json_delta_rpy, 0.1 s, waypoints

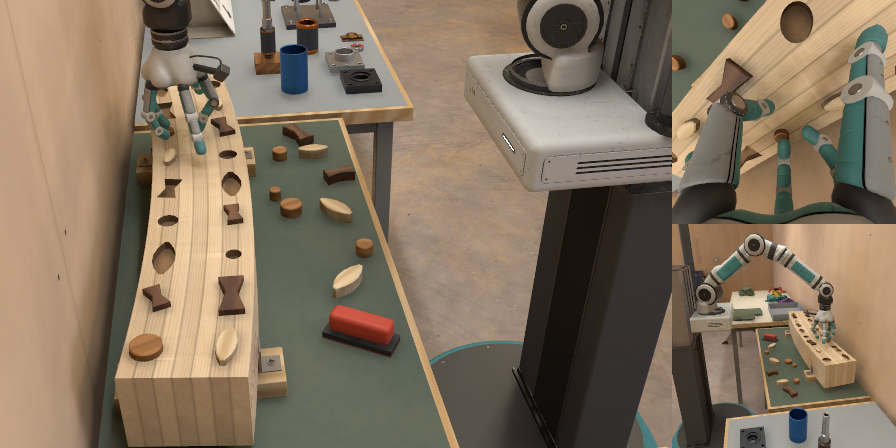R 653 -163 173, 0 0 -100, 100 1 0, 47, tips 0 -32 147, 105 -34 136, 19 26 146, -19 26 146, -112 -37 129. Base. Camera 580 1144 826, -13 -82 -56, -99 15 0

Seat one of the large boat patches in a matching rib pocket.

{"arm": {"position": {"x": -0.7, "y": -0.4, "z": 7.9}, "rotation": {"roll": 0.1, "pitch": 0.3, "yaw": 0.2}, "thumb": {"thumb_x": 0.0, "thumb_y": 0.3, "thumb_z": 0.0}, "index": {"index_x": 4.9, "index_y": -1.1, "index_z": -4.0}, "middle": {"middle_x": 0.5, "middle_y": 0.9, "middle_z": 0.0}, "ring": {"ring_x": 0.1, "ring_y": 0.1, "ring_z": 1.1}, "little": {"little_x": 0.1, "little_y": -0.1, "little_z": 0.1}}, "base": {"forward": 0.0, "left": -0.1, "turn_left": 0.0}}
